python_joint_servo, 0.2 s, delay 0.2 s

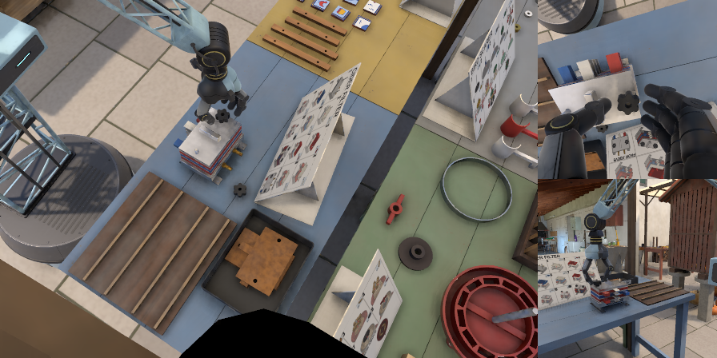R joints -20 43 9 96 -9 42 -35, 694 314 153, 0 0 -100, 36 93 0, 52, tips 0 -39 176, 30 36 178, 0 37 178, -30 36 178. Torso joints 581. Base. Camera 1105 -264 1222, -16 38 -91, 89 45 3
arm.servo_j([-0.353, 0.755, 0.152, 1.675, -0.163, 0.724, -0.612])
arm.gripper.move(0.052)
arm.move_thumb(0.000, -0.039, 0.176)
arm.move_index(0.030, 0.036, 0.178)
arm.move_middle(0.000, 0.037, 0.178)
arm.move_ring(-0.030, 0.036, 0.178)
torso.move(0.581)
base.move(0.000, 0.000, 0.000)

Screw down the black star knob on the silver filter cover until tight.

arm.servo_j([-0.207, 0.794, 0.359, 1.673, -0.384, 0.746, -1.284])
arm.move_ring(-0.030, 0.036, 0.177)
